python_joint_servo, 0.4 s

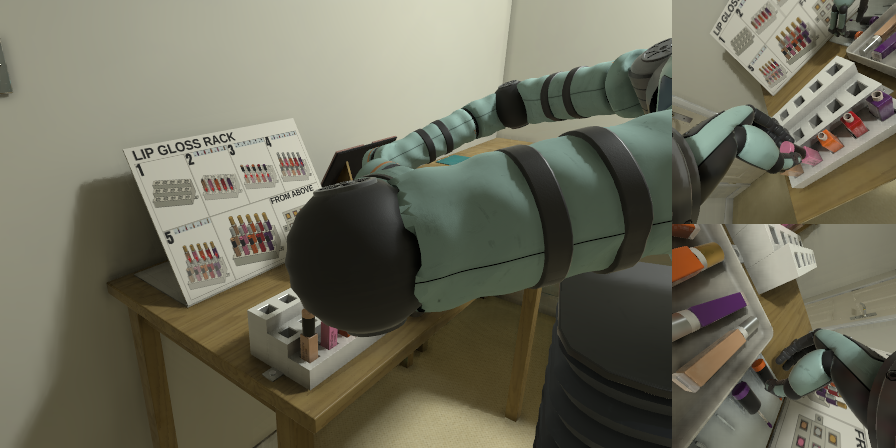R joints 67 54 -77 81 94 -31 -34, 597 -186 42, 35 -12 -93, 31 95 0, 25, tips 13 21 105, 18 58 105, 3 59 105. L joints 73 51 -78 117 63 -85 105, 479 96 104, -1 2 -100, -98 18 1, 12, tips 13 -25 105, 18 -50 105, 4 -48 105. Torso joints 249. Base. Camera 224 652 466, 37 -85 -37, -92 -40 0
right.servo_j([1.168, 0.946, -1.352, 1.416, 1.642, -0.547, -0.588])
right.gripper.move(0.025)
right.move_thumb(0.013, 0.021, 0.105)
right.move_index(0.018, 0.058, 0.105)
right.move_middle(0.003, 0.059, 0.105)
left.servo_j([1.270, 0.897, -1.355, 2.045, 1.094, -1.491, 1.827])
left.gripper.move(0.012)
left.move_thumb(0.013, -0.025, 0.105)
left.move_index(0.018, -0.050, 0.105)
left.move_middle(0.004, -0.048, 0.105)
torso.move(0.249)
base.move(0.000, 0.000, 0.000)

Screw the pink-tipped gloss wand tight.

right.servo_j([1.167, 0.943, -1.352, 1.412, 1.644, -0.547, -0.591])
left.servo_j([1.315, 1.032, -1.423, 1.936, 1.323, -0.814, 0.670])
left.gripper.move(0.000)
left.move_thumb(0.013, -0.038, 0.101)
left.move_index(0.017, -0.040, 0.102)
left.move_middle(0.004, -0.043, 0.103)
